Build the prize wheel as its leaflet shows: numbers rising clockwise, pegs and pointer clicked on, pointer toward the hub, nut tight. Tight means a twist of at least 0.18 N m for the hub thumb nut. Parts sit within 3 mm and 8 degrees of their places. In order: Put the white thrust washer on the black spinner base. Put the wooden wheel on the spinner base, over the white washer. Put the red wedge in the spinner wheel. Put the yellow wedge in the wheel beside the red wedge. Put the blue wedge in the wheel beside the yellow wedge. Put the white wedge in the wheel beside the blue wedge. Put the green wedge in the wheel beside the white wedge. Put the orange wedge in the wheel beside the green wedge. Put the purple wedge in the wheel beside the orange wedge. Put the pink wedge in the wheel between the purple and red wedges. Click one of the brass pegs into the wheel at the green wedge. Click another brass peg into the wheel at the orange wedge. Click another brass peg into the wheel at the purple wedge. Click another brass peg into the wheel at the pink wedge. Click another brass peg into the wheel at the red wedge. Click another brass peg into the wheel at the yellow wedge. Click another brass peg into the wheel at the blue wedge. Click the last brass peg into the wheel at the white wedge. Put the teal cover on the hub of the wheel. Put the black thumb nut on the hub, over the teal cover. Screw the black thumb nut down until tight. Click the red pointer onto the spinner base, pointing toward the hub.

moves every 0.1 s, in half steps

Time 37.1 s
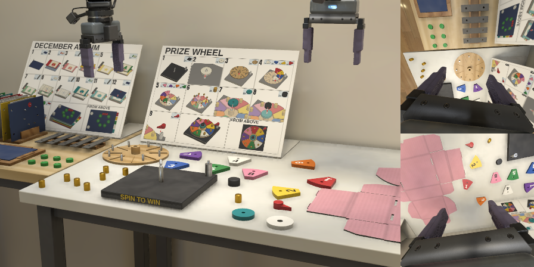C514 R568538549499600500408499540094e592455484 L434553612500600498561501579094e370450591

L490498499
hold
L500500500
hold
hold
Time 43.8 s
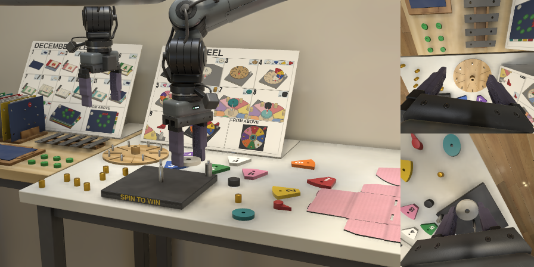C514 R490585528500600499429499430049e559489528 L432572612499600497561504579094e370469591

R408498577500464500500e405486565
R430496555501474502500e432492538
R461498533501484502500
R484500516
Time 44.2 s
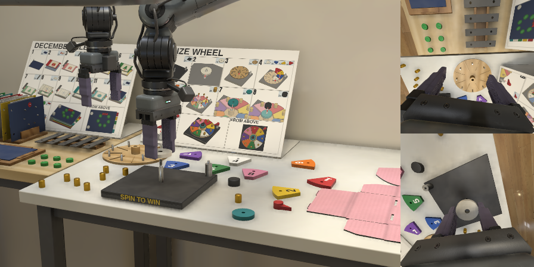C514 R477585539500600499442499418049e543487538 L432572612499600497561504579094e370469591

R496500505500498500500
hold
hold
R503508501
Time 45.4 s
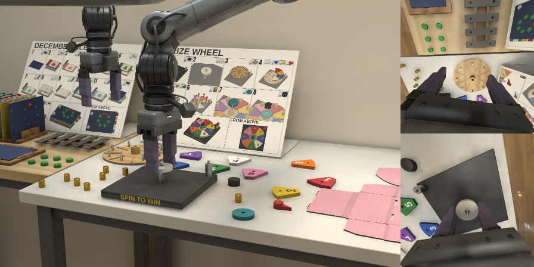C514 R477594539500600499443499418049e542492537 L432572612499600496561504579094e370469591

hold
hold
R501514502
R502528499
R502530499
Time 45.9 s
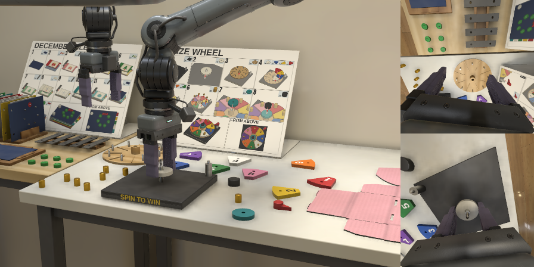C514 R477597539500600499443499418049e542494537 L432572612499600496561504579094e370469591

R500524500
R500516500
R500510500
hold
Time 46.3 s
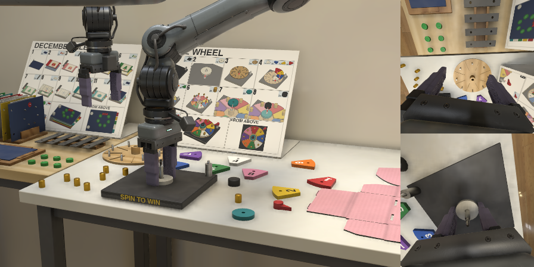C514 R477601539500600499443499418049e541496536 L432572612499600496561504579094e370469591

hold
R500502500500500500514
R500502500500500500512
hold
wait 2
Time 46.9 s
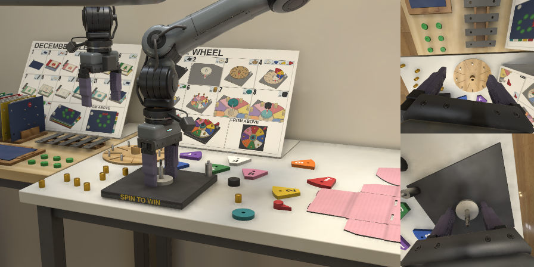C514 R477601539500600499443499418061e541496536 L432572612499600496561504579094e370469591

hold
R500496500 L504504500500504500500
R501470502 L524528498500516500500
R503442501e510462510 L551556492500534500460
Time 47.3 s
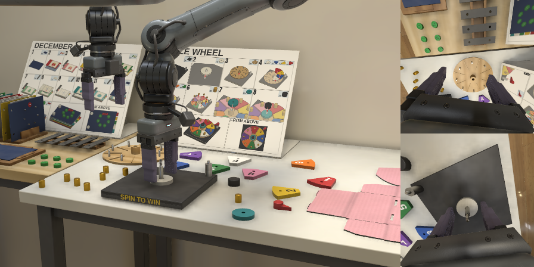C514 R477596539500600499443499418061e542495536 L436576612498600497568504574094e372470592

R503426501e511452512 L583578485500558500460
R502428499500498500500e510454510 L598586479500572500460
R512456498500492500500 L577580482502556499500
R530488499500484500500 L542566488502530499460
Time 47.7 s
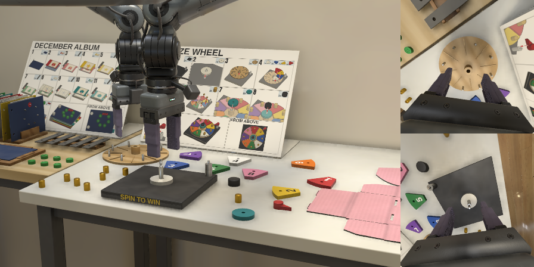C514 R480584539500600500447499416061e545486538 L455594608497600498592504538062e394479595

R555500504498468501500 L515536494500514500471
R587502508500450500500 L503510498
R613502510500436500500
R629500510500426500500e589448443 L500500500
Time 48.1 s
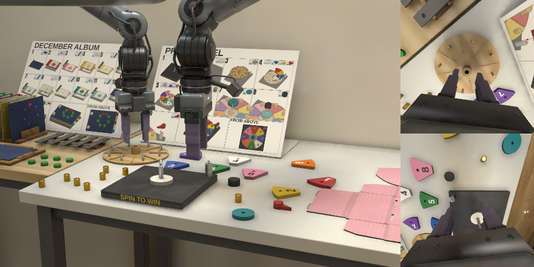C514 R501584541500600499485499401061e560480531 L456597608497600498594504535040e397482594

R638496509500420500500
R642496512500418500500
R643498509500418500500
R643498509500418500500e558456428
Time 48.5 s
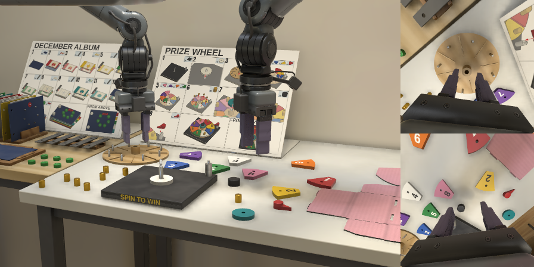C514 R532584544500600499546499411061e578469514 L456597608497600498594504535040e397482594

R638498509500420500500e543460437
R633496512500424500500e539484435
R616492511500432500500e539510430 L500500500
R599488509502442499500e531520437
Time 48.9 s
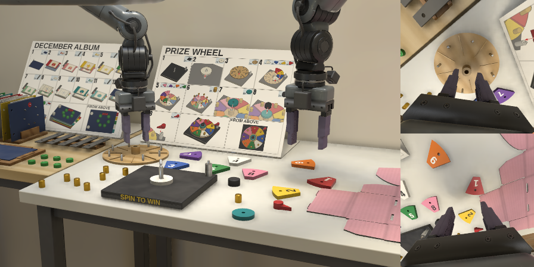C514 R560582547500600500585499448061e587465499 L456597608497600498594504535040e397482594

R570490506502458499500e518518455
R544490505500474500500e510514474
R521494504499488498500e504508491
R505498502 Le503498501
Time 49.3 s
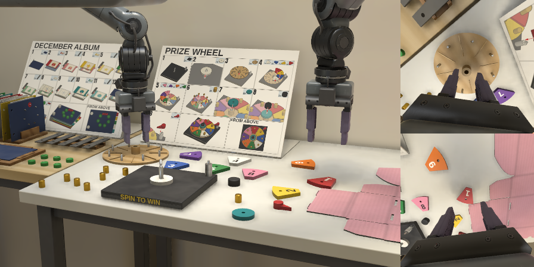C514 R568581548501600500593499463061e590468492 L456597608497600498594504535040e397483594

R499498498500500500500
hold
R500502500
hold
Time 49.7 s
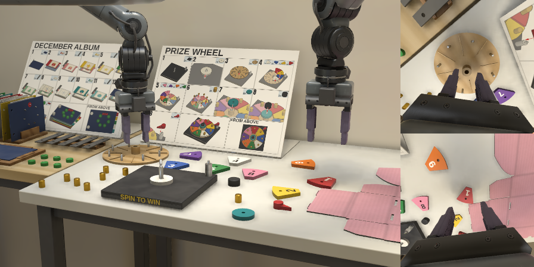C514 R568581548501600500593499463061e590467492 L456597608497600498594504535040e397482594

hold
R498500501 L499500498
L499500498
hold
hold
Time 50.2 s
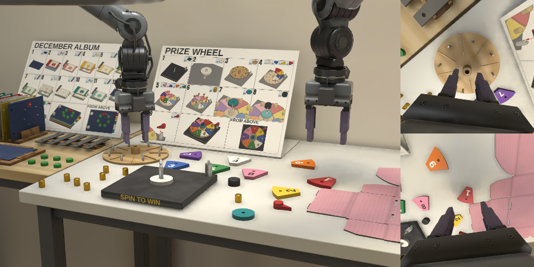C514 R567581548501600500593499463061e590467492 L456597607497600498594504535040e397482594

L497502504
L495508507
L496528505
L498544501
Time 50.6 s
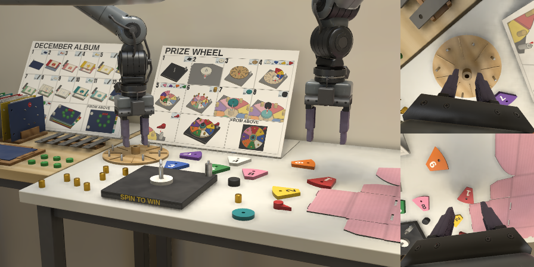C514 R567581548501600500593499463061e590467492 L455601609497600498594504535040e397484594

L499536498
L497516499
L498504501
hold
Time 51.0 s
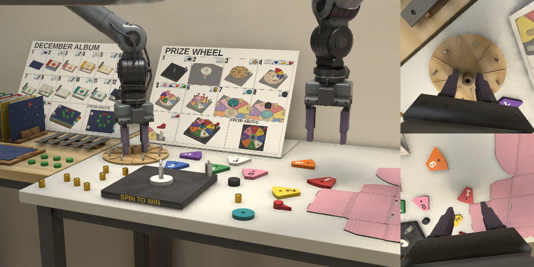C514 R567581548501600500593499463061e590467492 L455605608497600498594504535040e399487593

L500500500500498500460
hold
hold
hold
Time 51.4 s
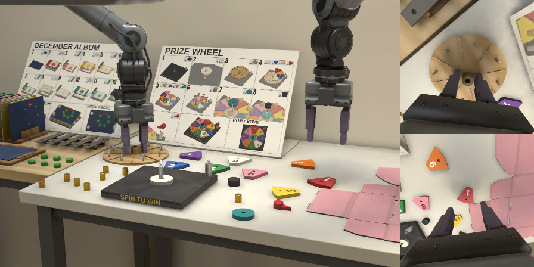C514 R567581548501600500593499463061e590467492 L455605608497600498593504536029e399487593

hold
hold
hold
hold
L508468477
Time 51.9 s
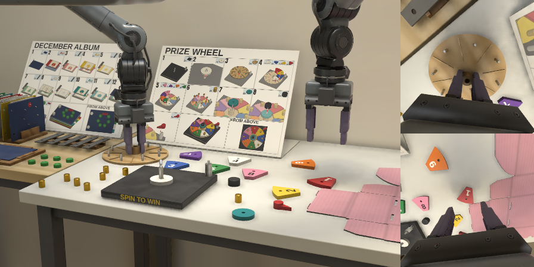C514 R568581548501600500593499463061e590467492 L455604608497600497593504536023e398487593

L516438450
L528422415
L538424384e513468507
L543446368e536484503
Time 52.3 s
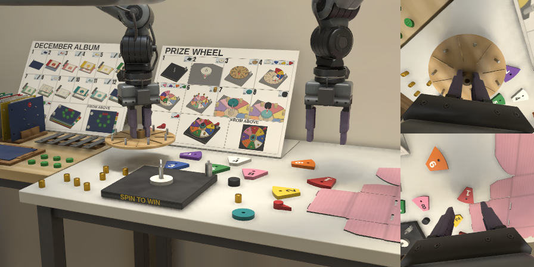C514 R567581548501600500593499463061e590467492 L462588587497600498593503536023e397480595

L541472365e555506496
L543490364e572522489
L546498366e584530483
L544500370e594528475
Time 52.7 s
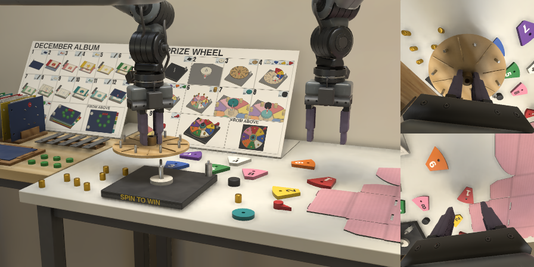C514 R567581548501600499593499463061e590467492 L472585557497600498593504536023e413484593

L541500381e593526469
L530500419e573506475
L515498457e548482487
L504498486
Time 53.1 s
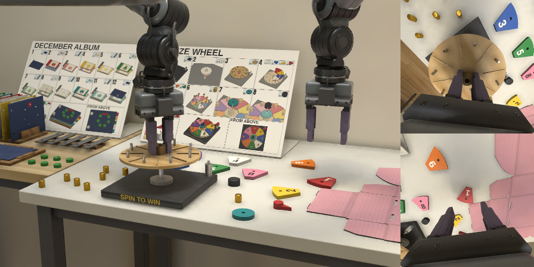C514 R567580548501600500593499463061e590467492 L477585541497600498593504536023e429485587

hold
hold
L500500500
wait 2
L499500503
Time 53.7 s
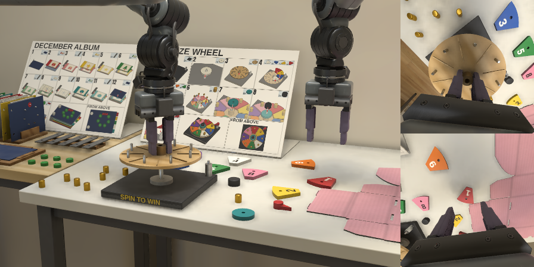C514 R567581548501600500593499463061e590467492 L477586541497600498593504536023e430485587

L500500504
L502502503
L502506503
L501516502
